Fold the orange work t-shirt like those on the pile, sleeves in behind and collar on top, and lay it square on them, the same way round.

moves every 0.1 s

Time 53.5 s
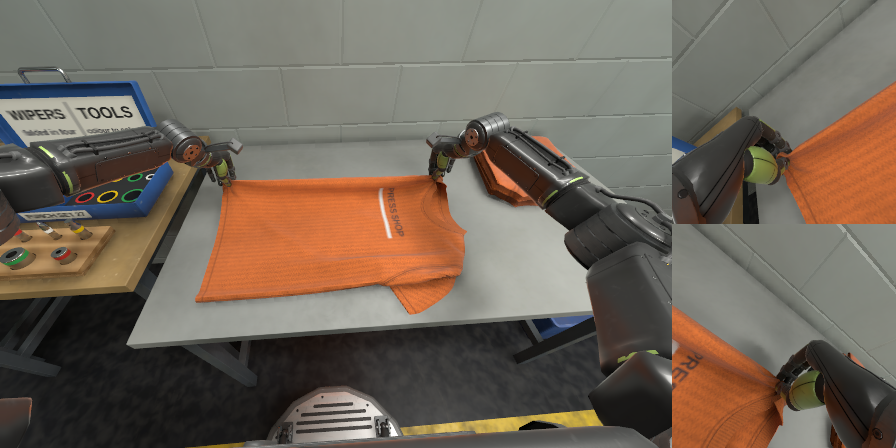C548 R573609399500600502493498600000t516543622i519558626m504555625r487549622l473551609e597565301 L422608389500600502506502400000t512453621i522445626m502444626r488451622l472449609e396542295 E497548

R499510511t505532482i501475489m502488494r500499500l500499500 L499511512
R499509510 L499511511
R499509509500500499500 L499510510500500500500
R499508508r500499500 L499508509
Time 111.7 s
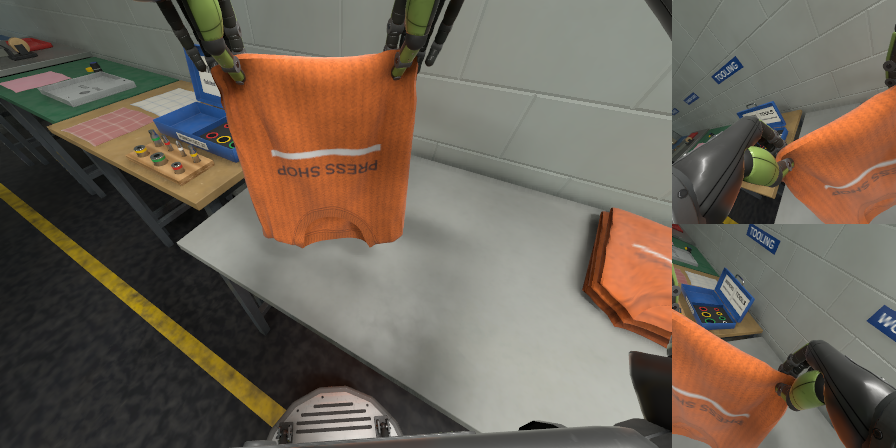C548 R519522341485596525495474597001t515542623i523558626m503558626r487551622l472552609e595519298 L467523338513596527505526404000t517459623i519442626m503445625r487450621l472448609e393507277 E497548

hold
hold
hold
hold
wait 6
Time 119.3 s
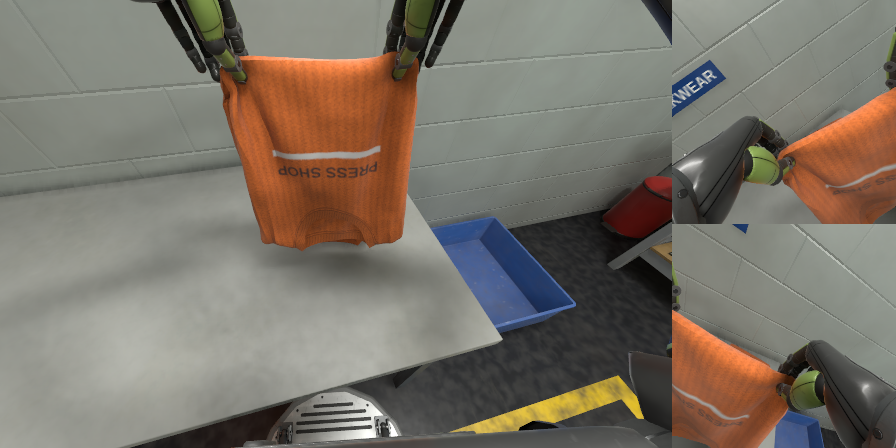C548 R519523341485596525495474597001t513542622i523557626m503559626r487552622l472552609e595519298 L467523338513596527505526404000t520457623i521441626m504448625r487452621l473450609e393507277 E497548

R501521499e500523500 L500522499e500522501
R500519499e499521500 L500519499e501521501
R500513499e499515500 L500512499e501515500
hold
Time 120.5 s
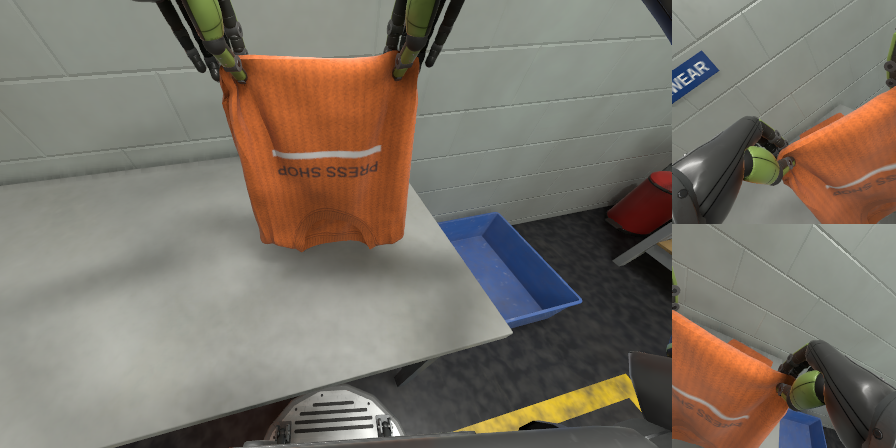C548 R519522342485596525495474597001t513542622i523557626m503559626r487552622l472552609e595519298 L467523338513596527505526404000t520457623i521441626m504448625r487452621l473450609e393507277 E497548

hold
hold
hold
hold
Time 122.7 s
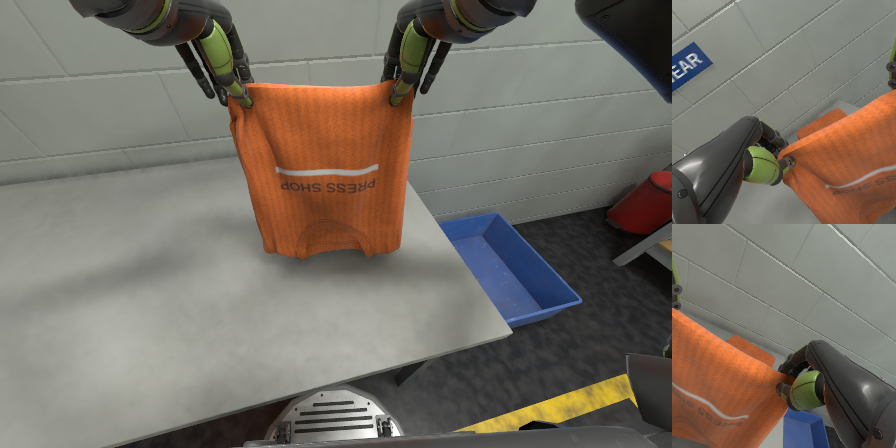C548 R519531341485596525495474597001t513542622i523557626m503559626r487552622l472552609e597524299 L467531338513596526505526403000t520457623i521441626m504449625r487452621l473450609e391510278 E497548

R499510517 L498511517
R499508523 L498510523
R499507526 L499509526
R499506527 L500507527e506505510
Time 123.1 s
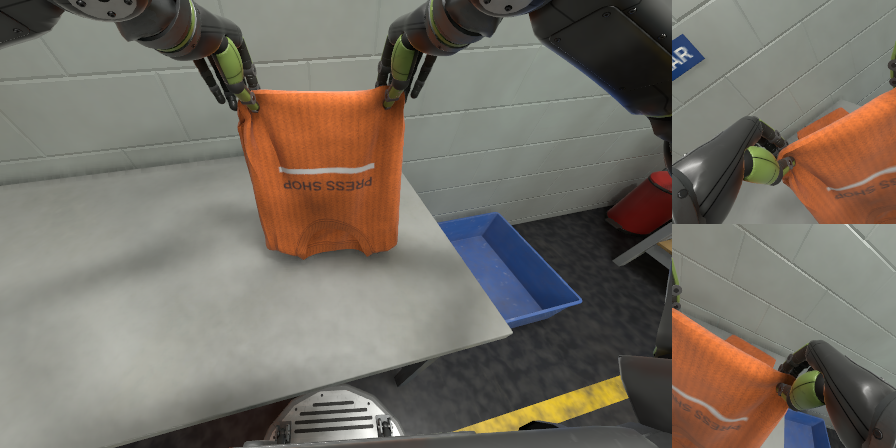C548 R519535349485596524495475597001t513542622i523557626m503559626r487552622l472552609e596528301 L466536347513596526505525403000t520457623i521441626m504449625r487452621l473450609e393514282 E497548

R500506528 L500506527e507503509
R500506528 L501506527
R500508526e495506505 L501507526
R500510525e496505504 L500509525
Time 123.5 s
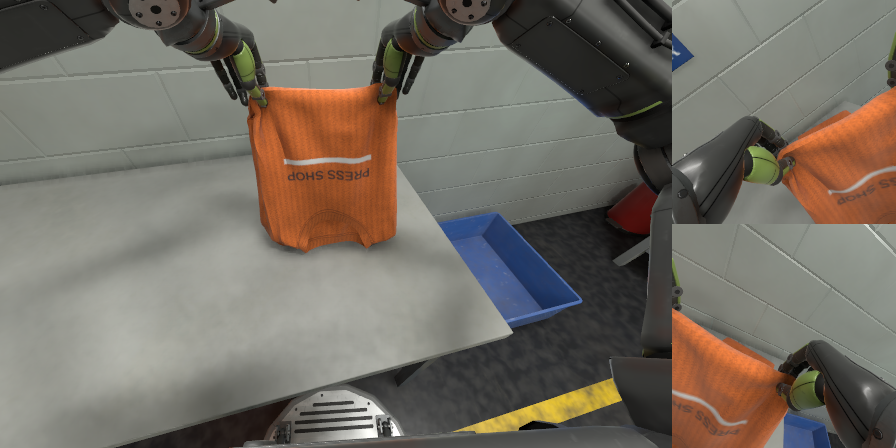C548 R519539363485596524495475597001t513542622i523557626m503559626r487552622l472552609e593530303 L467540360513596525505525403000t520457623i521441626m504449625r487452621l473450609e396515286 E497548

R500511523 L499510524
R499511522 L499511522
R499511521 L499511521501501500500
R500512520 L499512520
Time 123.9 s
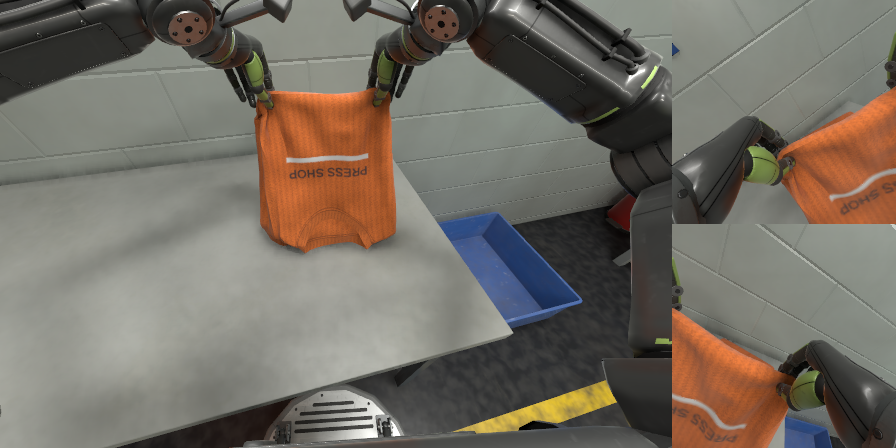C548 R518544373485596524495475597001t513542622i523557626m503559626r487552622l472552609e591533305 L466545371513596526504525403000t520457623i521441626m504449625r487452621l473450609e399519291 E497548

R500512518501501500500 L499512518501500499500
R500512515 L500511516
R500510513502500500500 L500510514501500500500
R500510512 L500509512e506502505
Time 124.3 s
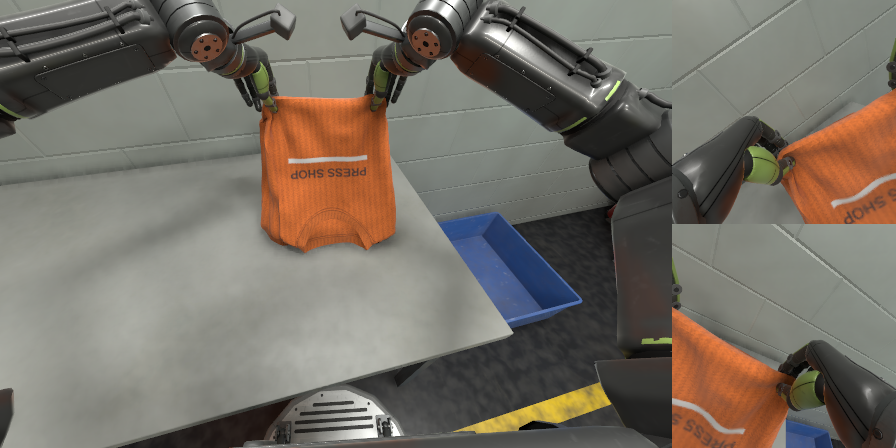C548 R519550381485596525496474596001t513542622i523557626m503559626r487552622l472552609e589537307 L466550378513596526504526403000t520457623i521441626m504449625r487452621l473450609e402523294 E497548

R500508510 L500508510501500500500e504503504
R500508508 L500507509
R500507507 L500507508501500500500
R500506506 L500506507
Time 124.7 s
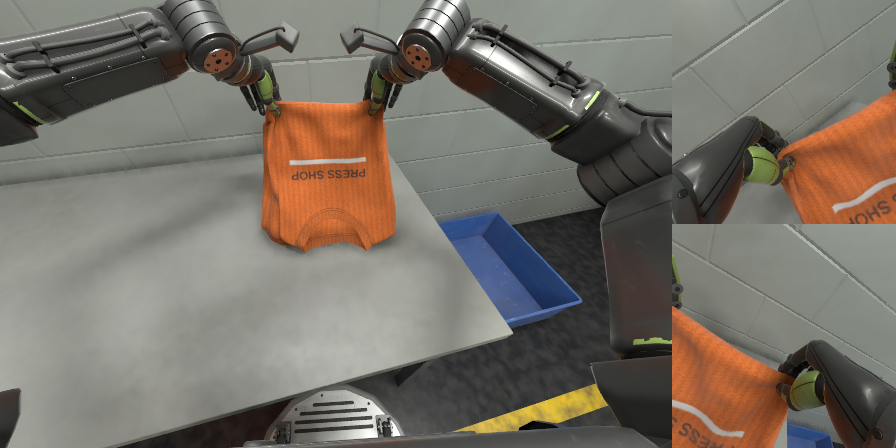C548 R518554385485595526495473596001t513542622i523557626m503559626r487552622l472552609e588539308 L466554383513595527504527404000t520457623i521441626m504449625r487452621l473450609e403524296 E497548

R500502503501500501500 L500503503
R500500500 L500500500
hold
hold
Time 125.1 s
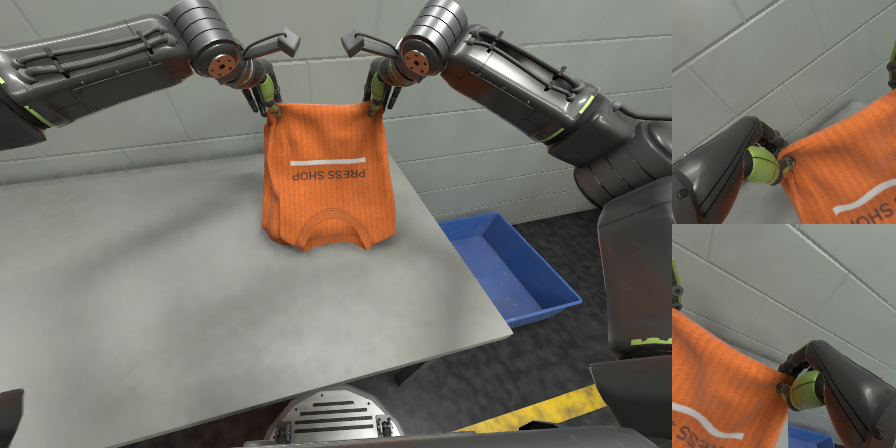C548 R518555386484595527496472596001t513542622i523557626m503559626r487552622l472552609e588540308 L466555384513595527504527404000t520457623i521441626m504449625r487452621l473450609e404525296 E497548

hold
hold
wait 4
R500501502500500499500 L500501503501500500500
R500503506 L500503507
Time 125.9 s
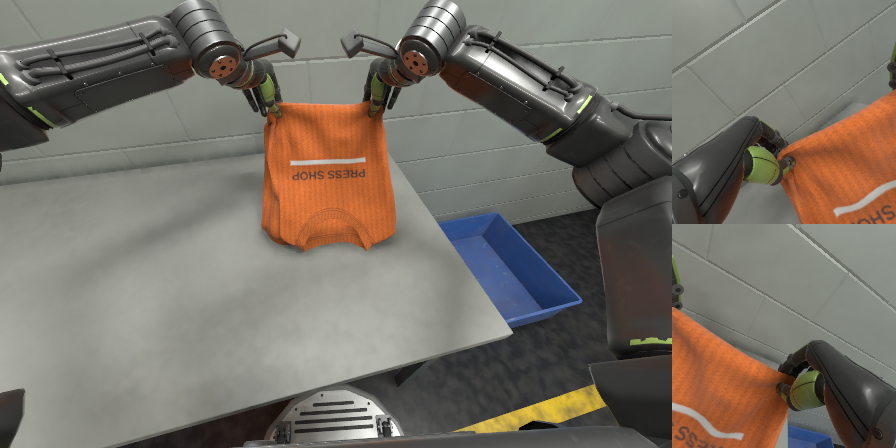C548 R518556387485595526495473596001t513542622i523557626m503559626r487552622l472552609e587540308 L466556385513595528504528404000t520457623i521441626m504449625r487452621l473450609e404525297 E497548

R500505509 L500506509501499500500
R500506510501501500500 L500506509
R500506510 L500507510501500500500
R501507512502500500500 L500507511502500500500
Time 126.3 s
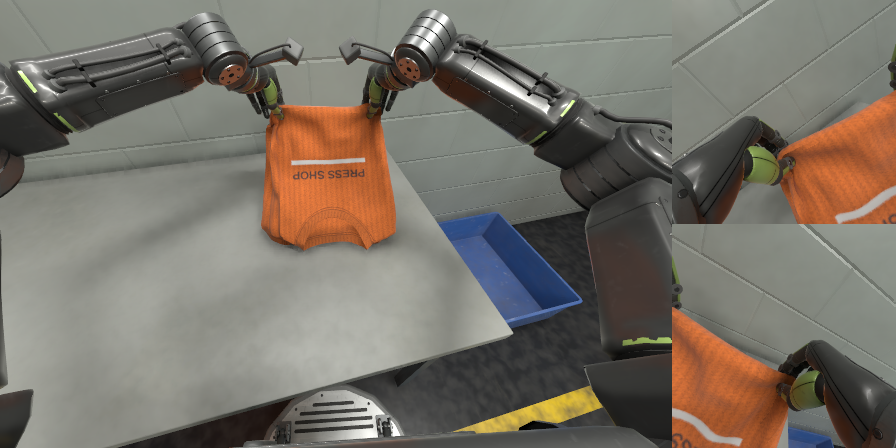C548 R518559392486595527496472596001t513542622i523557626m503559626r487552622l472552609e585541309 L466559390513595529505529404000t520457623i521441626m504449625r487452621l473450609e406527298 E497548

R500509514 L501509513502500500500
R500511515502500500500e492504504 L501511514502500500500
R500511517e492504503 L501512516502500500500e510507507
R501511518503500500500e493506503 L501512517502500500500
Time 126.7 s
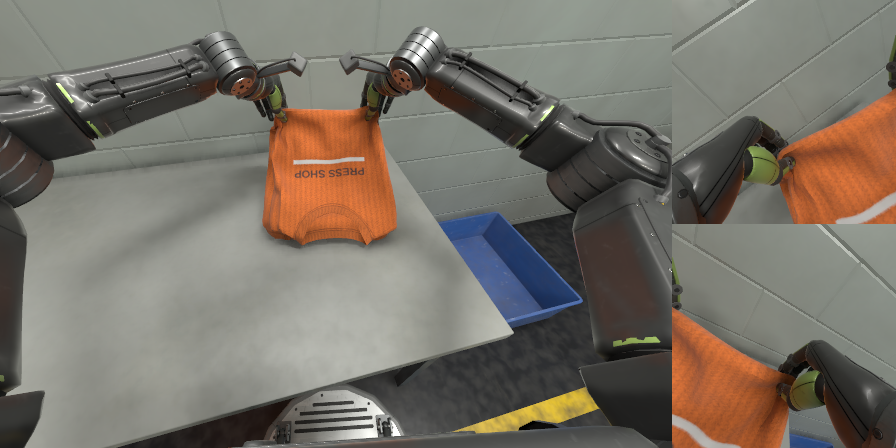C548 R519563399486595529496470595001t513542622i523557626m503559626r487552622l472552609e583543311 L467563396513594531505531405000t520457623i521441626m504449625r487452621l473450609e409530301 E497548

R501513519503500500500 L501512518503500500500
R501516519503500501500 L500515519503500500500
R500517519503500501500 L500518520503500500500
R501517519504501500500 L500518520504500500500
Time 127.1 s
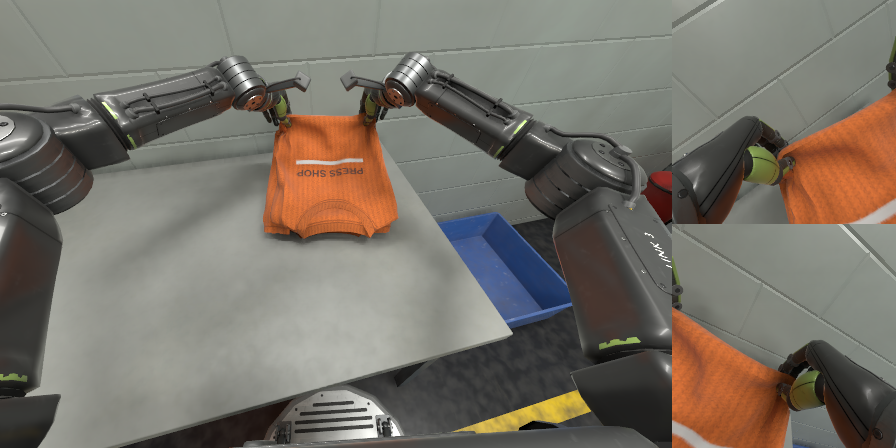C548 R519572409485593533496466594001t513542622i523557626m503559626r487552622l472552609e579548312 L467572406513593535505535406000t520457623i521441627m504449625r487452621l473450609e414535305 E497548

R500517519504501500500 L499518520504500500500
R500518519504500500500 L499518519504500500500
R500518518504500500500 L499518518505500500500
R500519516505500500500 L500518517505500500500
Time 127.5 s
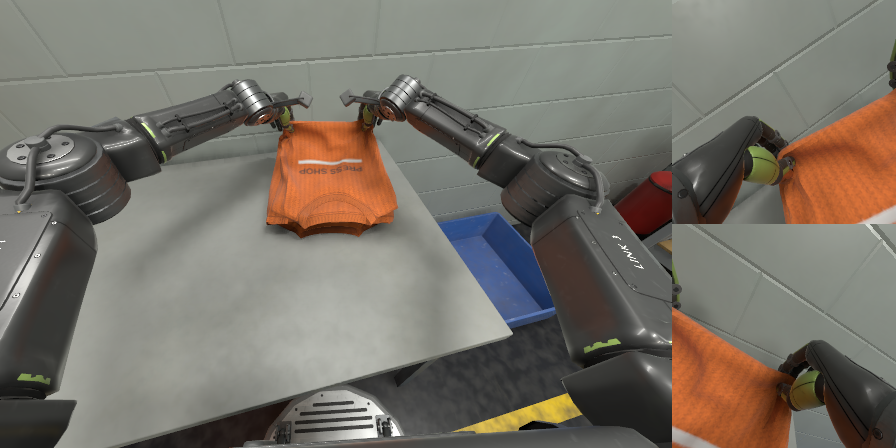C548 R519580417485591538496461592001t513542622i523557626m503559626r487552622l472552609e573553314 L467581415513591540504540408000t520457623i521441627m504448625r487452621l473450609e420542308 E497548

R500517515505500500500 L500517516504500500500
R501516514504500500500 L500516515504500501500
R500514512503500500500 L500515513
R500514510503500501500 L499513511503500500500
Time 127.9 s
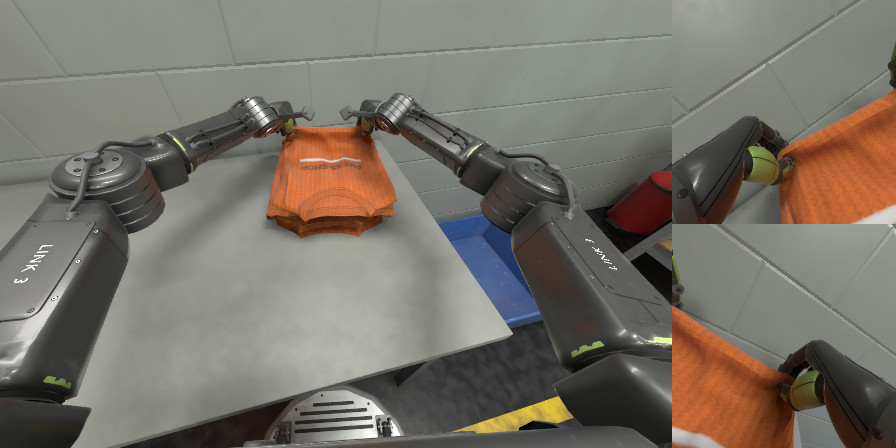C548 R519588424485589542496457590001t513542622i523557626m503559626r487552622l472552609e568557315 L467588422512589544504544410000t520457623i521441627m504448625r487452621l473450609e427549310 E497548

R500512509503500501500 L499511509503500500500
R500511507503501500500 L499510507503499500500
R500510506 L500509505503500500500
R500508505502500500500 L499508504503500500500
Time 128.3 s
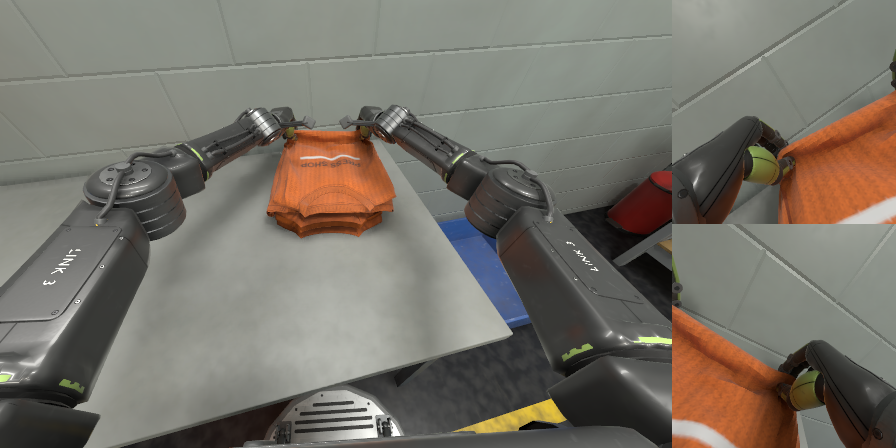C548 R519593428485588545496454589001t513543622i523557626m503559626r487552622l472552609e563560315 L466593426512587547504547412000t520457623i521441627m504448625r487452621l473450609e433553311 E497548

R500507504502500500500 L500508504
R500506503502500500500 L500507503
R500504501 L501504501501500500500
hold
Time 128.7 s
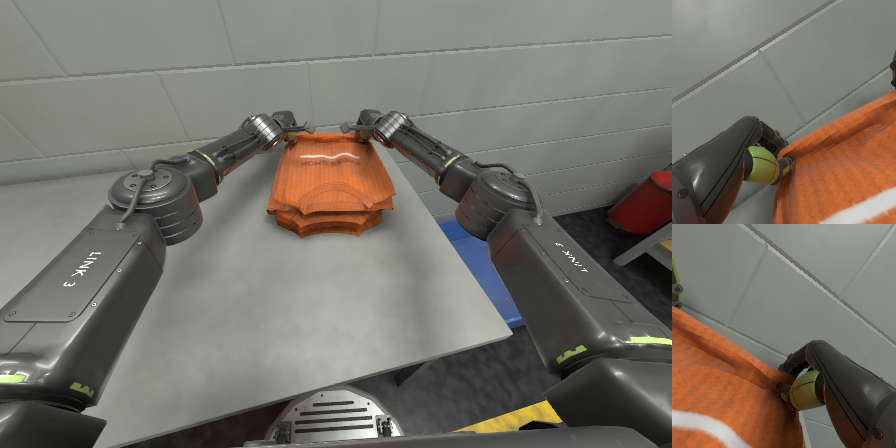C548 R519595429485587547496452588001t513543622i523558626m503559626r487552622l472552609e559561315 L467596428512587549504548413000t520457623i521441627m504448625r487452621l473450609e438556311 E497548

hold
R500498498
hold
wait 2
L499498496
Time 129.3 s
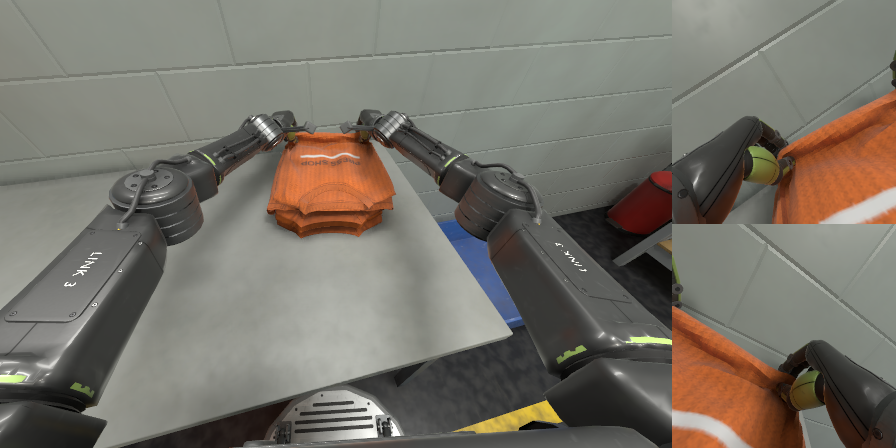C548 R519595430485587547496452588001t513543622i523558626m503559626r487552622l472552609e559561315 L467595428512586549504549413000t520457623i521441627m504448625r487452621l473450609e438556311 E497548

hold
hold
hold
Li499510496m500493500r501492500l500494500
Li499493500m500492500
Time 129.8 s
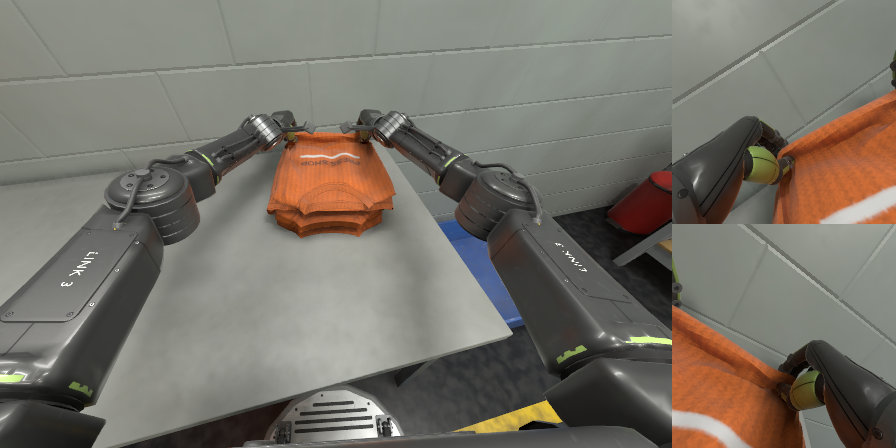C548 R519595430485587547496452588001t513543622i523558626m503559626r487552622l472552609e559561315 L466595428512586549504549413000t520454622i522437627m504444625r488449621l473448609e437556311 E497548

L500499498i499484502m501492499r501492500l497486503
Li499483501m501484505r501484505l498486502
Li500483499m501484504r501484504l499485501
Li500483498m500483503r501484504l500485500
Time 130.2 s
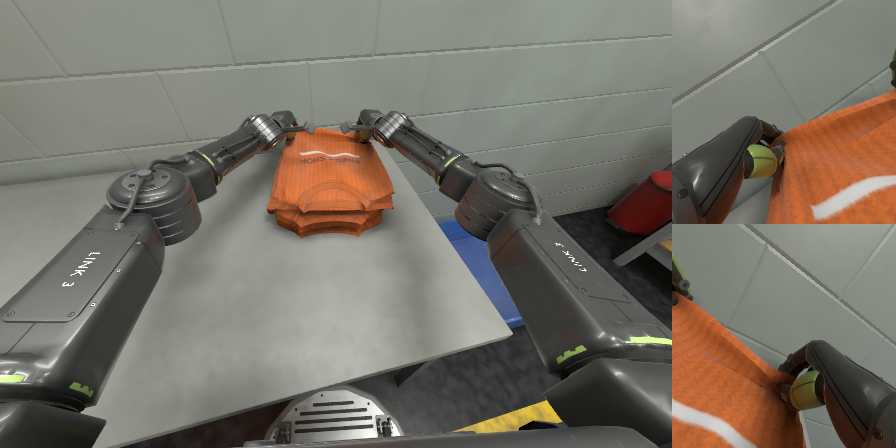C548 R519595430485587547496452588001t513543622i523558626m503559626r487552622l472552609e559561315 L466595428512586549504549413000t520429608i521411628m505425630r489431625l471431612e437556311 E497548

Li500483497m500484502r500483502l501485499
Li500484495m500484500r499483501l502485498
Li500488496m500485499r499483500l503485496
Li501490496m500487498r499484498l502485496
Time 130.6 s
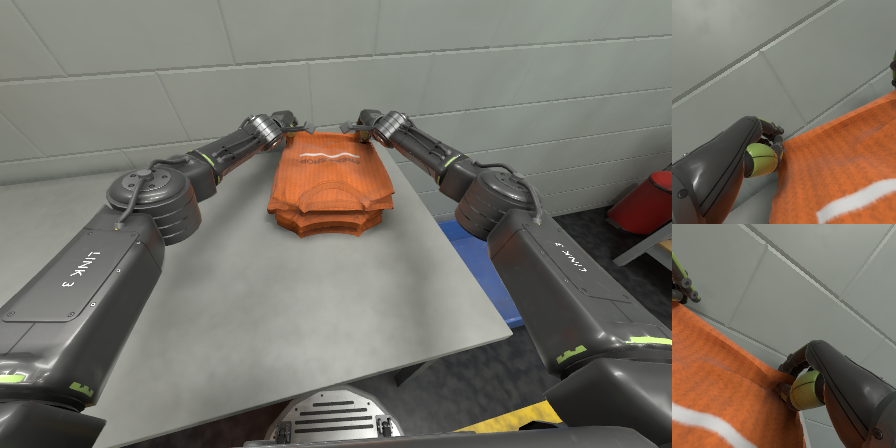C548 R519595430485587547496452588001t513543622i523558626m503559626r487552622l472552609e559561315 L466595428512586549504549413010t521424604i521394624m504405630r488411627l473411609e437556311 E497548

Li501491497m500487498r499485498l500486495
Lm500487497r499487497l498487494
Lm500488496r499488496l497489494
Lm500490496r500490496l498492496
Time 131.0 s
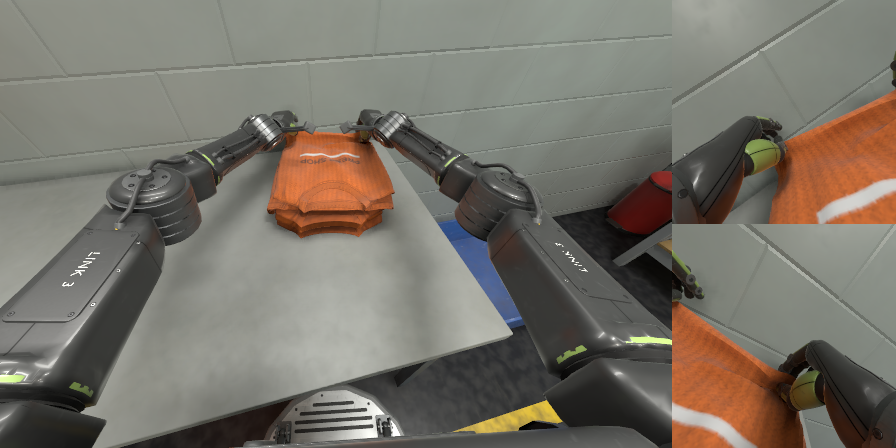C548 R519595430485587547496452588001t513543622i523558626m503559626r487552622l472552609e559561315 L466595428512586549504549413021t521425604i522387621m504390626r487394623l472398603e437556311 E497548

Ri497482492m501493496r501503500l500503500 Lr500490496
Ri498508500m501508499r502508500l500507500 Ll499495497
Ri498510501m501509500l497514503
Ri499517502m501516504r501516504l498514502
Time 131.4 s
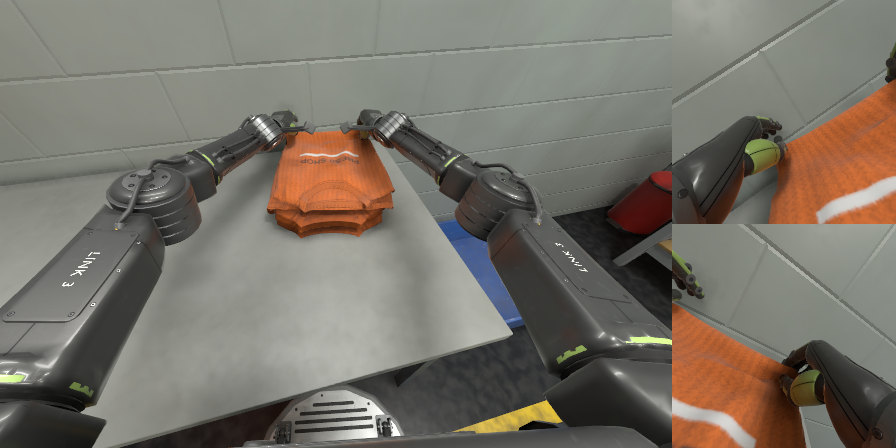C548 R519595430485587547496452588000t517558616i521573628m504571627r489560622l471562611e559561315 L466595428512586549504549413023t521425604i522387621m504385624r487386620l471392600e437556311 E497548

Rt504520487i499517500m501517503r500516504l499515501
Ri500517499m501517502r500516503l500515500
Ri501517498m500516501r500517501l501515499
Ri501517497m500516499r500517500l502515497
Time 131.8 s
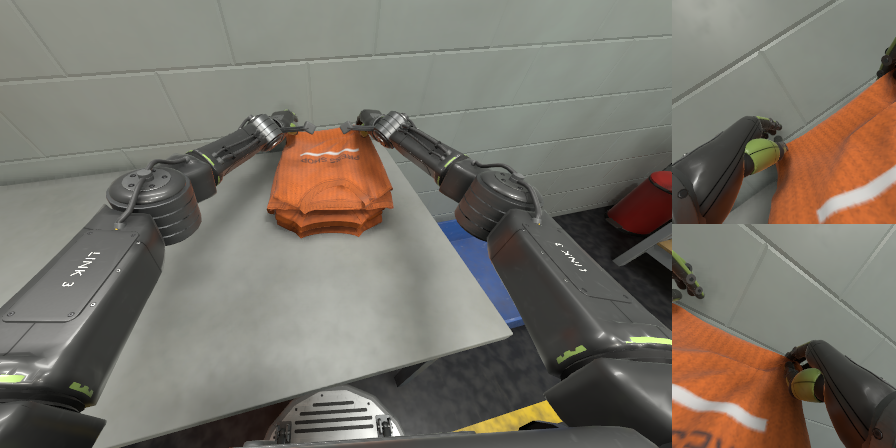C548 R519595430485587547496452588005t520574605i521596627m504591630r489582627l471580611e559562315 L466595428512586549504549413023t521425604i522387621m504385624r487386620l470392600e437556311 E497548

Ri501516495m500514498r499517499l503515496
Ri500513495m500512497r499516498l502515495
Ri500509496m500512496r499514497l500514495
Rm500512496r499513496l499509496
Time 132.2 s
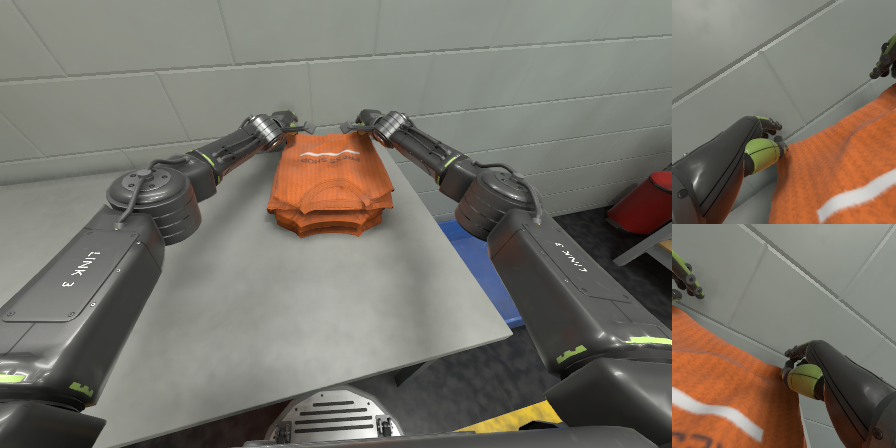C548 R519595430485587547496452588017t520575605i521607624m504606627r488600625l473595607e559561315 L466595428512586549504549413023t521424604i522387621m504385624r487386620l470392600e437556311 E497548

Rm500509497r499512496
Rr499511496l498507496
R499494498r500507497l498507496 L500494497
R499487498500501501500 L500487496500501500500
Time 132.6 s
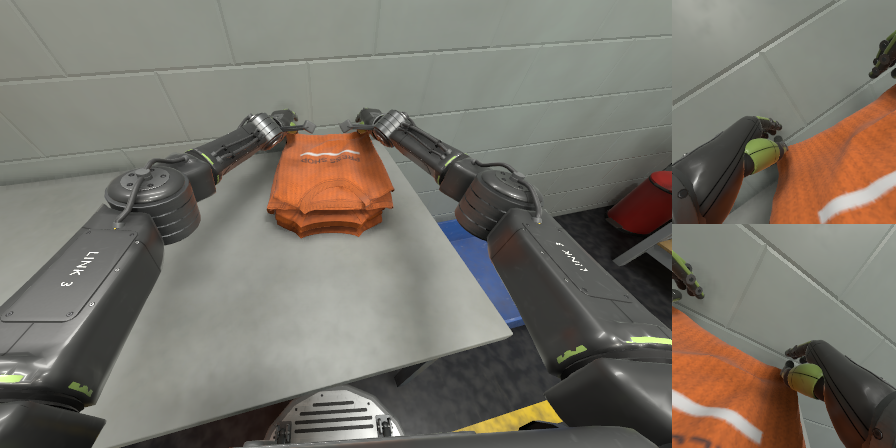C548 R519594430485587547496452588022t520575605i521609623m504614624r487614620l471606601e559561315 L466594428512586549504549413023t521424604i522387621m504385624r487386620l470392600e437556311 E497548

R499482498 L500481496499501500500
R501480498500500500500 L500480495
R500477497499499500500 L500478495499500500500
R500475496 L499475494499499500500
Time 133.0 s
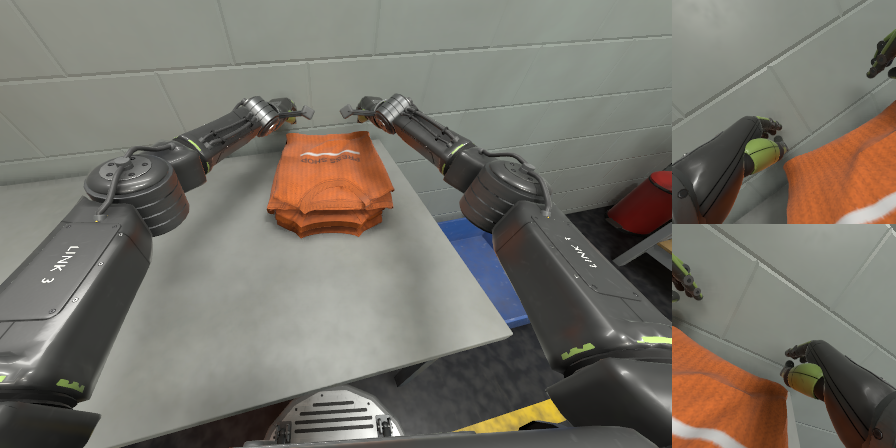C548 R519585429484587546497453588022t520575605i521609623m504614624r487614619l470608600e560557316 L466585427512587547504547412023t521424604i522387621m504385624r487386620l470392600e434551311 E497548

R500473494498500500500 L499472492498499500500e496481500
R503471492496500499500e503481500 L498471491496500500500
R507470487493500499500e507478500 L494470486494500500500
R510467483492500500500e510478499 L492469481491500499500
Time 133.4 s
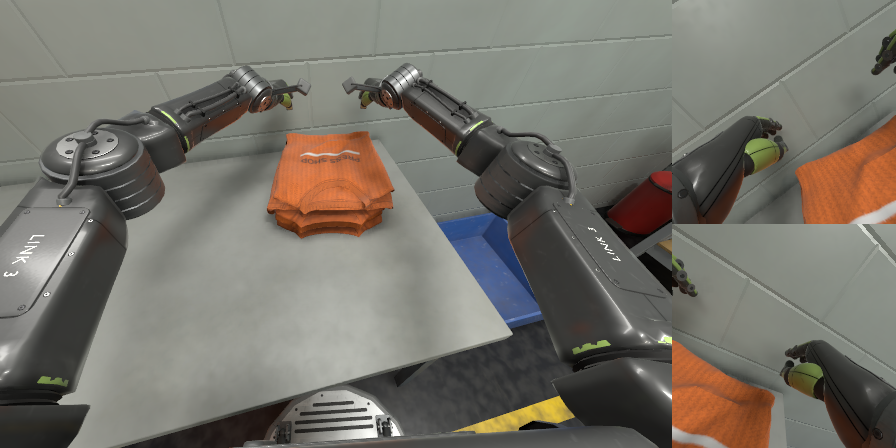C548 R521574426485590540496459591022t520575605i521609623m504615624r487614619l470608600e563550316 L465574423512590541504541409023t521424604i522387621m504385624r487386620l470392600e430542310 E497548

R513470479489500500500 L488470477489500499500
R516472476488500499500 L487472474488501500500
R516473476488499499500 L486473474488500500500
R515479477488499500500 L486480474488500499500
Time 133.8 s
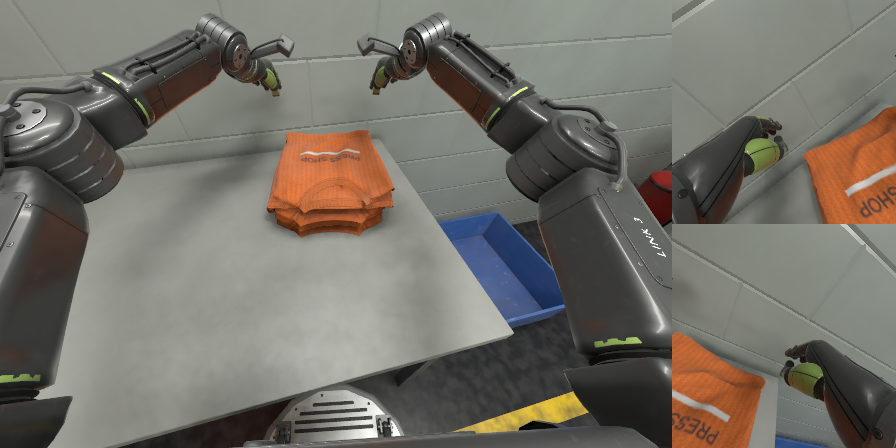C548 R527563417485595526496473596022t520575605i521609623m504615624r487614619l470608600e569541314 L460563413513595527504527404023t521424604i522387621m504385624r487386620l470392600e423533307 E497548

R515484478489500500500 L487484475489500499500
R516487478490500499500 L487486476490500500500
R515489478491500499500 L488487478491500500500
R513490477492500500500 L489490478492500499500
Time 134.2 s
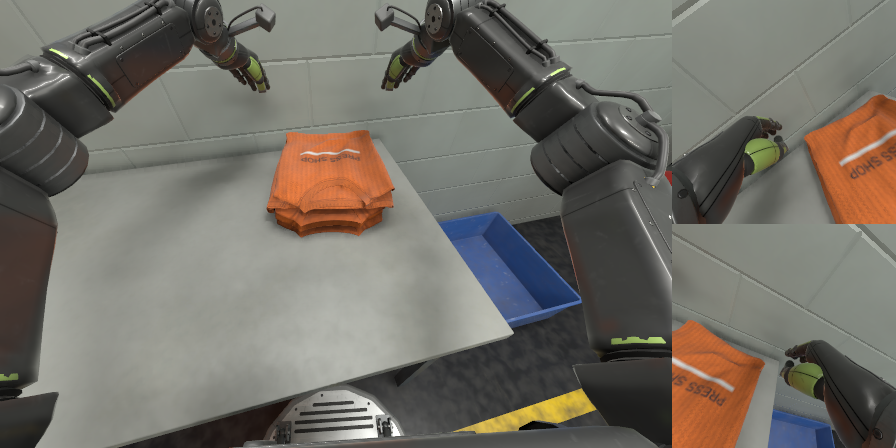C548 R533557407486598511496488599022t520575605i521609623m504615624r487614619l470608600e574537313 L454557403513598513504512401023t521424604i522387621m504385624r487386620l470392600e418529304 E497548

R512492479493500500500 L489492479493500499500
R510495483494500499500 L491494481494500500500
R509496486494500499500 L492496484494500500500
R508497487495500500500 L493497486495500500500
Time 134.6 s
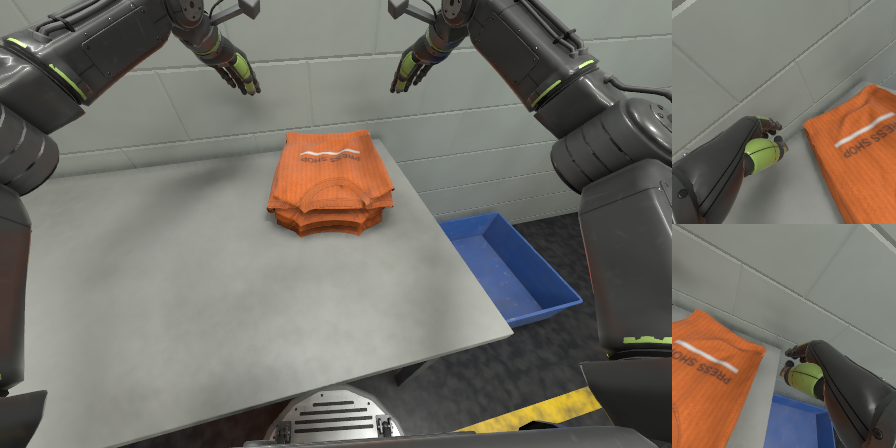C548 R538555399486599501496498600022t520575605i521609623m504615624r487614619l470608600e579535311 L450555394514599502505502400023t521424604i522387621m504385624r487386620l470392600e413527302 E497548

R505497490497500500500 L496498490496500500500
hold
R501499498499500500500 L500499498
hold
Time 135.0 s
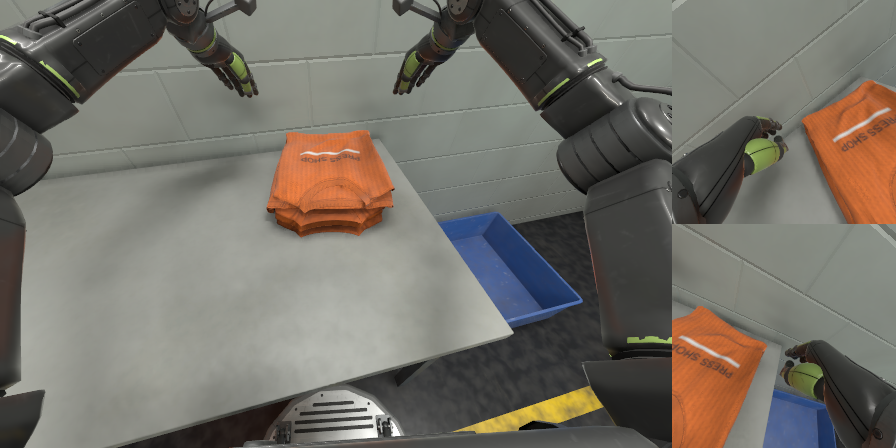C548 R539555398486599499496500600022t520575605i521609623m504615624r487614619l470608600e580535310 L449554393514599500505499400023t521424604i522387621m504385624r487386620l470392600e412527301 E497548

hold
hold
L500499499
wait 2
R502499493t499493505i500497501m500489502r500490503l501492505e506498498 L498499493t499506505i499507503m500511502r500510502l500508505
R504499486500500499500t494452520i500486503m500481502r501480502l502488507 L496499486500500501500t494546520i499518505m500520502r500521502l501512507
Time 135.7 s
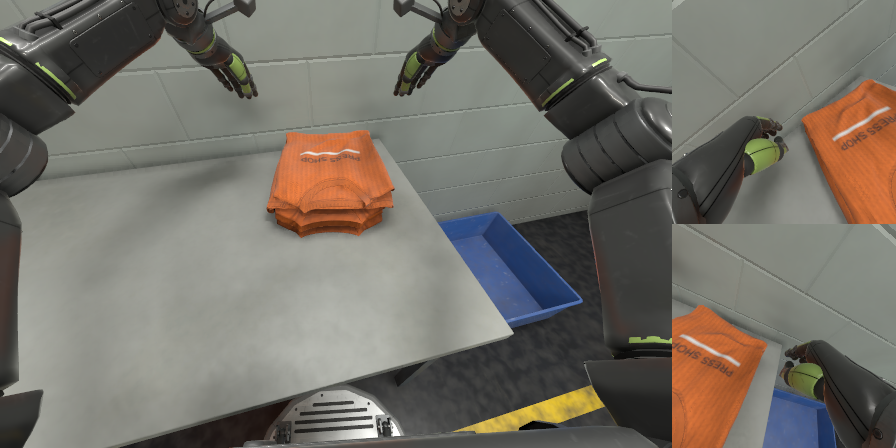C548 R540555396486599499496501600021t520571607i521606624m504609625r487609621l471604602e581535310 L449555391514599500505499400022t520428607i522390622m504391625r487392621l470396602e411527300 E497548

R505499481501500498500t497425520i500497501m500493500r501494502l502497502 L494499481t500575521i499508503m500509500r500507501l502504503e482496489
R506500478t501425512i500504499m500502500l501503498 L492500478500500502500t496575512i499500500m500498499r500497500l501497499
R508501475500500498500t499456501m500506499r500507500 L491500474t497548501i500494499
R509502472t495478496r500503500 L490501470500500502500t495524496
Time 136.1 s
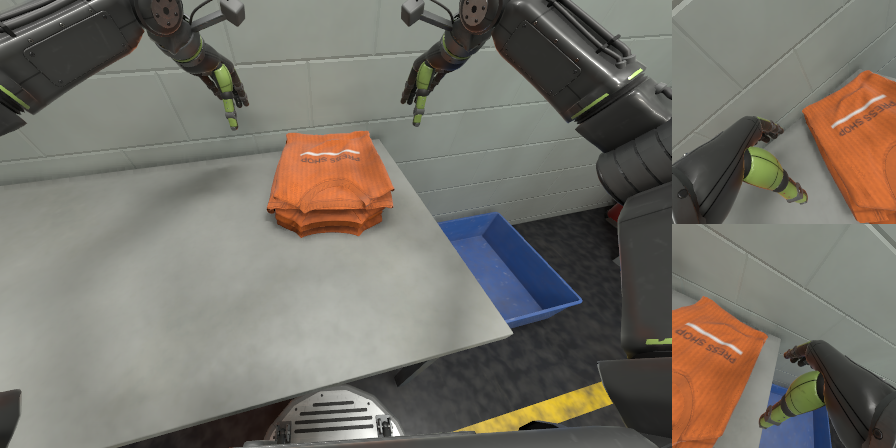C548 R542556388489599500496500600094t519496626i521604625m504606626r488606622l472603602e591536306 L446555383512599500505500400093t517503625i521394624m504395625r487394622l471397603e401526295 E497548

R510501468500499498500t496491498 L489501466500500502500
R511500463500499497500t499495498 L488501463500501503500t499505498
R512499460499500497500 L487500460500501503500
R512500460499500497500e524499480 L486501459499500503500t501501500e476500475
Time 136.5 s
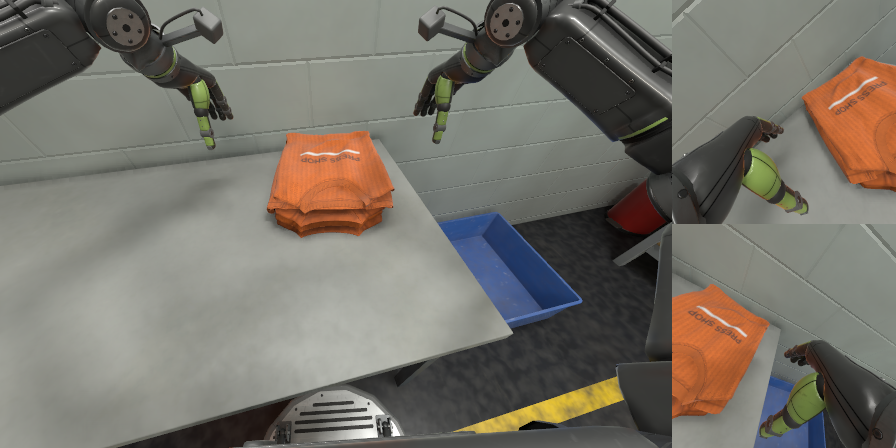C548 R548556371493600500496500600096t515488623i521606624m504606625r488607622l472604602e602538299 L439556366507600501504501400096t515512623i521394624m504393625r487393621l472396602e389527286 E497548

R513501461500500497500 L487502460499500503500e478501475
R513501462500500497500 L488502461499500503500e480502476
R512501465499499497500 L490501464e483503478
R511501469499499498500 L491501468499500502500e486503480
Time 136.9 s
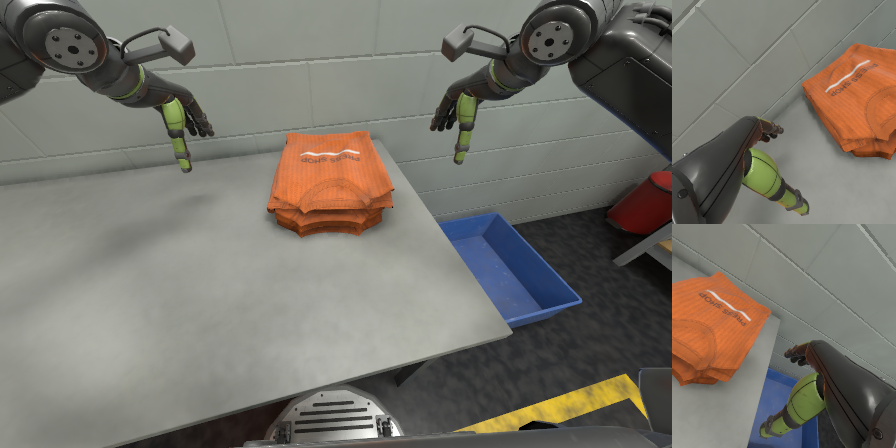C548 R553557356498600500495499600096t515488623i521606624m504606625r488607622l472604602e612538290 L434557350504600501505501400096t515513623i521394624m504393625r487393621l472396602e380527275 E497548

R509501474499500498500 L492500473499500502500
R506500478 L493500478499500502500
R505499481500500498500 L493500482
R504499484 L495500484500500501500
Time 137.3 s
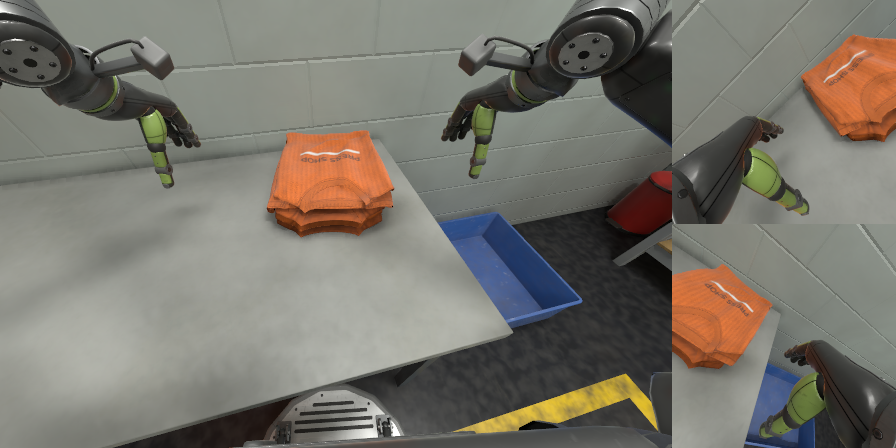C548 R556557347500600501495499600096t515488623i521606624m504606625r488607622l472604602e616539284 L431557341501600500505500400096t515513623i521394624m504393625r487393621l472396602e376529269 E497548

R502499491 L497499490
L499499496
hold
R500500499
